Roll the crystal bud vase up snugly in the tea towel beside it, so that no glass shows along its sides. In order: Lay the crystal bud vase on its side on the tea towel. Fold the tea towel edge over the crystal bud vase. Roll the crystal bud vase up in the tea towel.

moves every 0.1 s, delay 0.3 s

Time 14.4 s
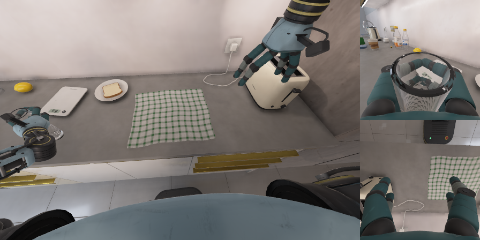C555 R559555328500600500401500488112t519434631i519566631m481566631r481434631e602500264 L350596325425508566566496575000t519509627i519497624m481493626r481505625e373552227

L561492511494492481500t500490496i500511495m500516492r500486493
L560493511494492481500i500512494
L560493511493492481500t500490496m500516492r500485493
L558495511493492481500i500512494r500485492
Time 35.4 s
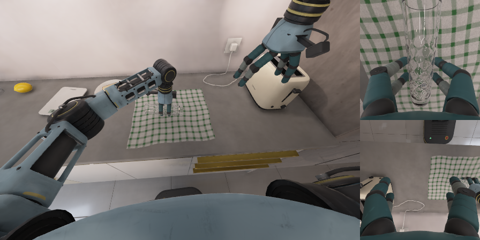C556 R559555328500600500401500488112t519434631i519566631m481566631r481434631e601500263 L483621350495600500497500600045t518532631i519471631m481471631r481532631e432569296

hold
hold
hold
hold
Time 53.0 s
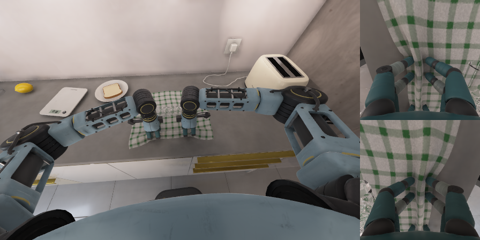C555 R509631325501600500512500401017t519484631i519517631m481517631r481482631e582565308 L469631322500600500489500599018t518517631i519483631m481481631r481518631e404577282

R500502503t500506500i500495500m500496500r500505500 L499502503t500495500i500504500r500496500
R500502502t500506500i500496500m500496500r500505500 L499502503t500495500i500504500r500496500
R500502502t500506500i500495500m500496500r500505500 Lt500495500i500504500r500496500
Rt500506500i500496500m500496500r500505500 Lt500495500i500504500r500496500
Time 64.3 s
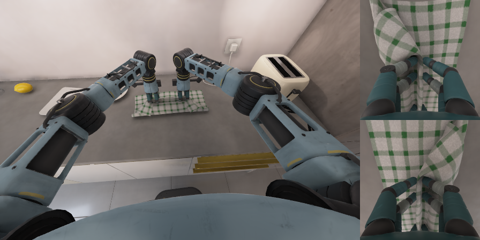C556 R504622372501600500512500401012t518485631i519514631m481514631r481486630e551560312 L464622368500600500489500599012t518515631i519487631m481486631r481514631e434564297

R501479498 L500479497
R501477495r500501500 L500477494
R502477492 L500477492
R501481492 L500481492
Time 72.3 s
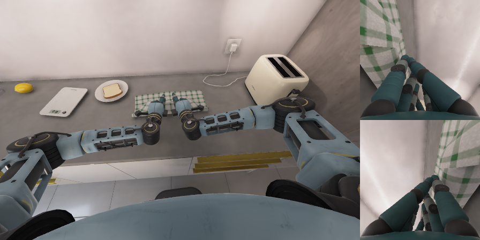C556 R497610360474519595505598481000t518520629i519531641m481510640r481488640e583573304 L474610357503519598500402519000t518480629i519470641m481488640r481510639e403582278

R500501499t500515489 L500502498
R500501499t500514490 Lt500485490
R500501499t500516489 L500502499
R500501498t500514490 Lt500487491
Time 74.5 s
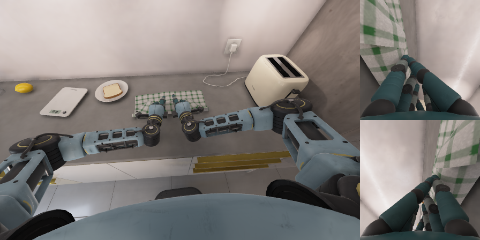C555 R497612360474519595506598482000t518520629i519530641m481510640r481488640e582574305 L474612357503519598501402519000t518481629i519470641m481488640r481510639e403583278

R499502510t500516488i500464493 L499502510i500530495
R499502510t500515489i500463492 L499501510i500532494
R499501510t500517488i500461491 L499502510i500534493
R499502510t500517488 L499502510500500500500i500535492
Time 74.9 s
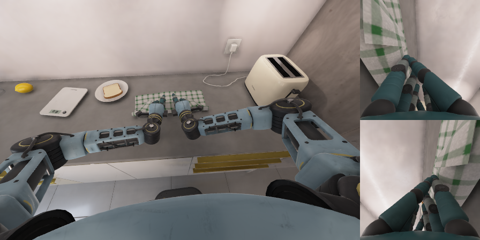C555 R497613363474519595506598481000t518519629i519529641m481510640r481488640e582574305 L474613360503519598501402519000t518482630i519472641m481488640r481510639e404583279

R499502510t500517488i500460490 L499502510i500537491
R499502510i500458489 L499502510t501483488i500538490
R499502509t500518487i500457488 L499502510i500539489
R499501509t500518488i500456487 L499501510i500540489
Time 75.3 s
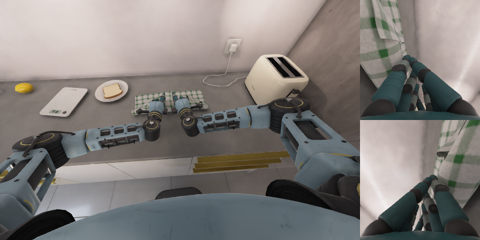C555 R496613367474519595506598481000t518518630i519526641m481510640r481488640e581574305 L474613364503519598501402519000t518484631i519475641m481488640r481510639e405583280

R499501509t500519487i500454486 L499501509t500481488i500541488
R499501510i500453485 L499501509i500543487
R499502510t500517488i500451484 L499502510t500482488i500544486
R499502510t500518487i500449483 L499502510i500546485
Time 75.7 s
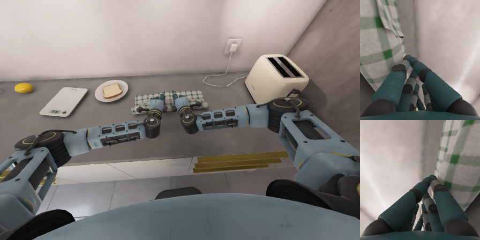C555 R496614370474520595506598481000t518517630i519526641m481510640r481488640e580574306 L473614367503519598501402519000t518484631i519476641m481488640r481510639e406583280

R499502510t500517488i500448482 L498502510t500482488i500547484
R499501510t500520486i500447480 L498502510t500483489i500549483
R499501510t500519487 L498502510t501482488i500550482
R499502510 L498503510t501483489i500552481
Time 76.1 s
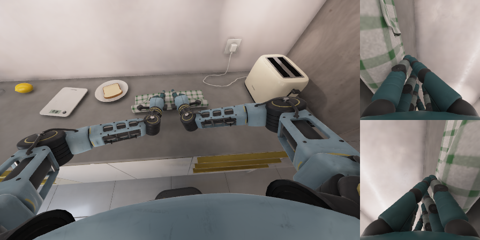C555 R496615373474520595506598481000t518516631i519524641m481510640r481488640e578574306 L473614370503519598501402519000t518484631i519475641m481488640r481510639e407582281

R499503510 L498503510t501482488i500553480
R499503510t500521486i500448479 L499503510t500483489i500554479
R499503509t500520487 L499502509t500481488i500553479
R499502507t500521486i500448479 L499502507t500482488
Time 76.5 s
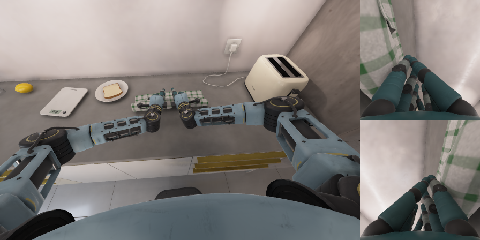C555 R495615377474520595506598481000t518515632i519523641m481510640r481488640e577574307 L472615374503519598501402519000t518484631i519476641m481488640r481510639e408582283

R499502505t500519487 L499501505t501481487
Rt500521486 Lt501482488
Rt500519487 Lt501481487i500553479
Rt500521486 Lt500481488
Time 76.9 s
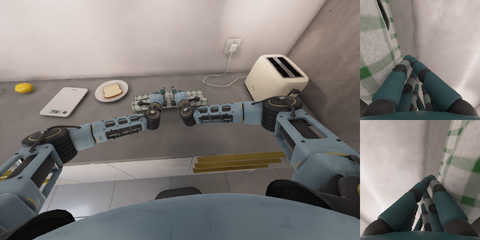C555 R495615380474520595506598481000t518515631i519523641m481510640r481488640e576574307 L472615377503520598501402520000t518485631i519476641m481488640r481510639e409582284

Rt500520487 Lt500480487
Rt500521486 Lt500481488
Rt500519487 Lt501480487
Rt500521486 Lt501481488
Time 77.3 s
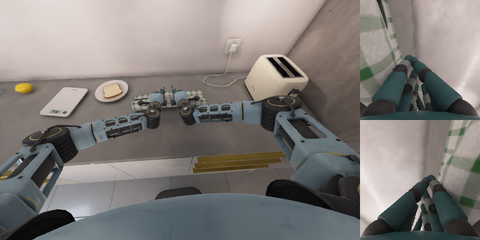C555 R495615380474520595506598481000t518515631i519523641m481510640r481488640e576574307 L472615378503520598501402520000t518485632i519477641m481488640r481510639e409582284

Rt500519487 Lt501480487
Rt500521486 Lt500481488
Rt500520487 Lt500480487
R500501500501500501500t500521486 L500502501t500481488
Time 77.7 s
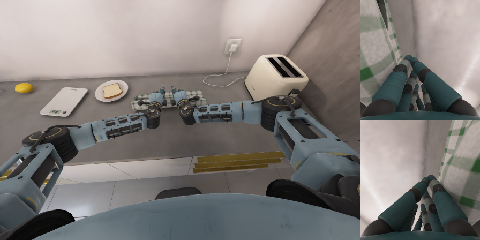C555 R495615380474520595506598481000t518515632i519523641m481510640r481488640e576574307 L472615378503520598501402520000t518485632i519477641m481488640r481510639e409582284

R500501502501500502500t500519487 L500501502501501499500t501480487
R499501504t500521486 L499501504502501499500t501481488
R499501507t500520487 L499501507t501480487
R499502508t500521486 L499502509t500481488
R499502509t500519487 L499502509t500480487
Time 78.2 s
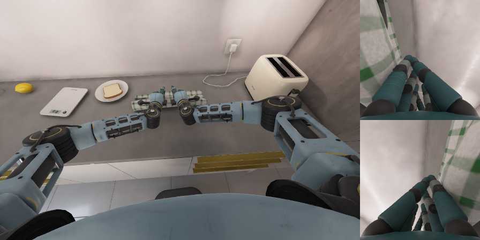C555 R495615381474520595505598481000t518515632i519523641m481510640r481488640e576574307 L472615378503519598501402519000t518485632i519477641m481488640r481510639e409582284

R498502509t501521486 L499502509t500481488
R498502510501500501500t501520487 L498502510t501480487
R499502510t500521486 L498502510t501481488
R499502510t500519487 L498502511t501480487
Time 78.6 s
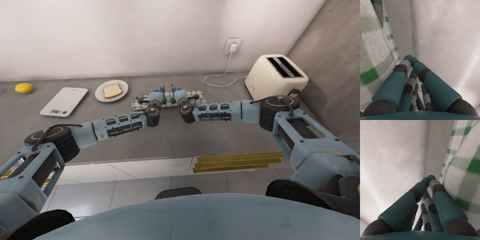C555 R494615384474520595505598481000t518515632i519523641m481510640r481488640e574574308 L472615381504519598501402519000t518485632i519477641m481488640r481510639e411582285

R499502510t500521486 L499502510t500482488
R499502510t500520487 L499502510t500480487
R499502510t500521486 L499502509t500481488
R499502509t500519487 L499502509t501480487
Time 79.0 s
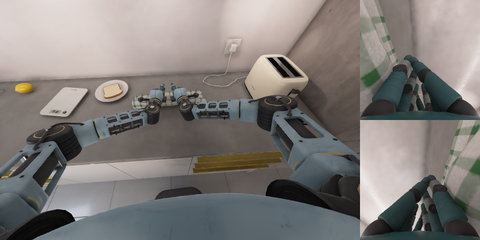C555 R494615387474519595505598481000t518515632i519523641m481510640r481488640e573574308 L471615384504519598501402519000t518485632i519477641m481488640r481510639e412581285

R499502509t500521486 L499501509t501481488
R499502509t500520487 L499502509t501480487
R499502509t500521486i500448479 L499502509t500481488
R499502509t501520487 L498502509t500480487
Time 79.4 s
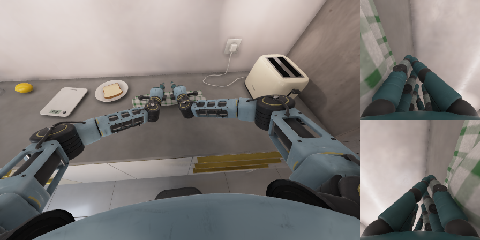C555 R494615390474519595505598481000t518515632i519523641m481510640r481488640e571574308 L471615387504519598501402519000t518485632i519477641m481488640r481510639e414581286

R499502509t501521486 L498502509t500481488
R499502510t500519487 L498501510t501480487
R499502510t500521486 L499502510t501481488
R499502510t500520487 L499502510t501480487
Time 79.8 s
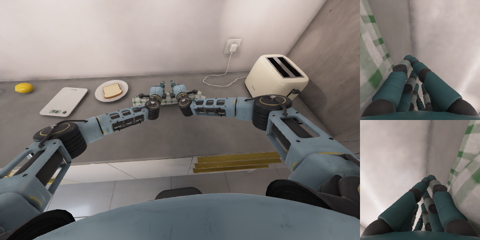C555 R493616393474520595505598481000t518515632i519523641m481510640r481488640e569574309 L470615391504519598501402519000t518485632i519477641m481488640r481510639e415581287

R499502510t500521486 L499502510t500481488
R499502510t500519487 L499502510t500480487
R499502509t500521486 L499501510t500481488
R499502509t500520487 L499501509t501480487
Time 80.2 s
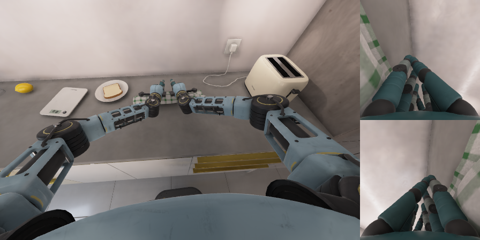C555 R493616397474520595505598481000t518515632i519523641m481510640r481488640e567574309 L470616394504519598501402519000t518485632i519477641m481488640r481510639e417581288

R500501508t501521486 L499501508t501481488
R499500506t501520487 L499500506t501480487
R500500504t500521486 L499500504t500481488
Rt500520487 Lt500480487
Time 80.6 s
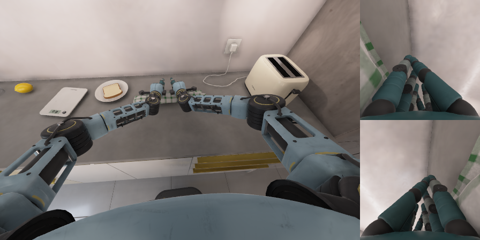C556 R492616400474520595505598481000t518515632i519523641m481510640r481488640e565574308 L470616397504519598501402519000t518485632i519477641m481488640r481510639e420581288

Rt500521486 L500500501t500482488
Rt500519487 Lt501480487m500501499
R500501499t500521486 Lt501481488
Rt500520487 Lt501480487m500502499
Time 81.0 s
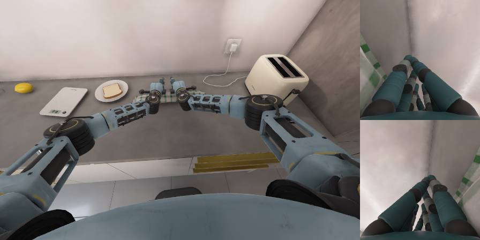C555 R492616401474519595504598481000t518515632i519523641m481510640r481488640e564575309 L469616398504519598500402519000t518485632i519477641m481488640r481510639e421581289

Rt501521486 Lt500481488m500502499
R500498499t501519487 L500498499t500480487i500524495
R500495499t501521486 L500495499500499501500t500481488i500514498
R500489498t500520487 L500489499t501481488i500512499m500501500
R501484497501499499500t500521486i500463490 L500484497t501485490i500515499m500499501
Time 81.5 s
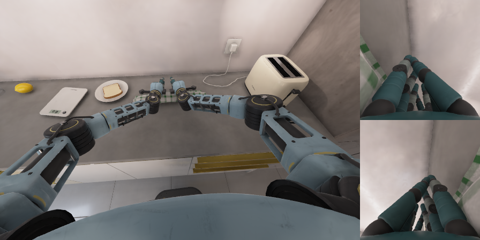C555 R492616401474519595505598481000t518515632i519523641m481510640r481488640e564575309 L469616398504519598500402519000t518485632i519477641m481491639r481510639e421581289

R501481493t500520487i500482497 L501481493i500519499
R501482488t500521486i500488499 L501482488
R501485483t500517488i500488499 L502484484t500487491m500499500
R501488480t500516488i500482499 L502488481
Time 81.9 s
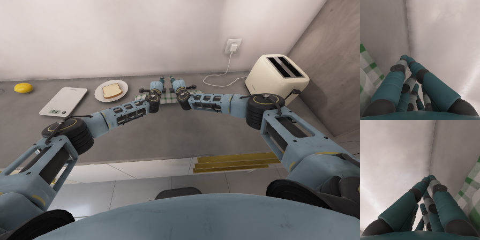C556 R492613400474519595505598482000t518516631i519525641m481510640r481488640e566573309 L469613398503519598501402519000t518479628i519469641m481491639r481510639e419579289

R502491479t500515490 L503491479
R502494478t500516489 L503494478
R503496478 L503496477
R503498477t500516488 L503498477
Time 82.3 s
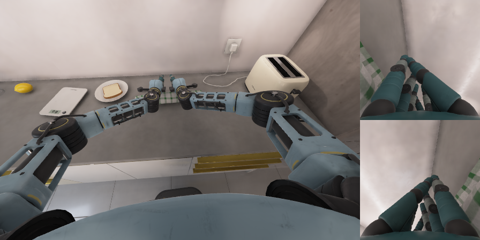C556 R492609395473519594506598482000t518519629i519530641m481510640r481488640e571571309 L470608393503519598501402519000t518479629i519469641m481490639r481510639e415578288

R503499478t500515490 L503499477
R502501477t500516488 L503500477
R503502478t500515489 L502501478
R503503480t500516488 L502502480
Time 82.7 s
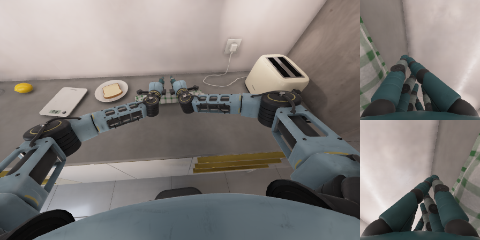C556 R493608389473519594506598482000t518519629i519530641m481510640r481488640e575571308 L471607386503519598501402519000t518480629i519469641m481490639r481510639e411578286

R502503484t500516489 L502504483
R502504489 L502505488
R501504493 L501505493
Rt500515490
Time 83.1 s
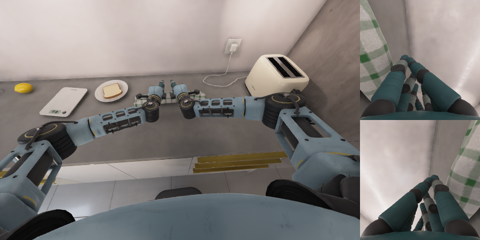C556 R494608382473519594506598482000t518519629i519530641m481510640r481488640e577572307 L472608380503519598501402519000t518480629i519469641m481489639r481510639e409580284

Rt500516488 L500501498
R500500498t500515490
Rt500516488
Rt501515490
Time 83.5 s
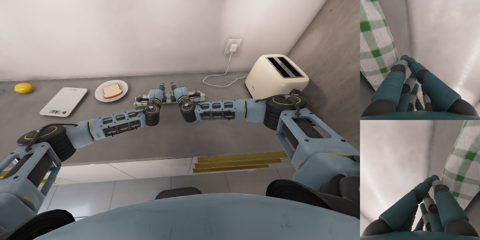C556 R495610380473519595506598482000t518520629i519530641m481510640r481488640e578572306 L472609378503519598501402519000t518480629i519469641m481489639r481510639e408580283

Rt501516488
R500501499t500515490 L500501498
R500503498t500516488 L500503498
R500505498t500515490 L500505498
R500505498t500516488 L500505498
R500504498t500515489 L500504498
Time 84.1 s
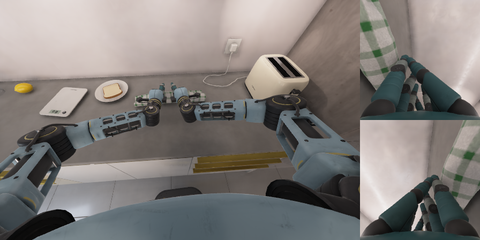C556 R495610380473519594506598482000t518520629i519530641m481510640r481488640e578573306 L472610377503519598501402519000t518480629i519469641m481489639r481510639e408581283

R501503498t500516488 L500503498
R501502498t500516489 L500502498
hold
R500502499i500480498 L500501499
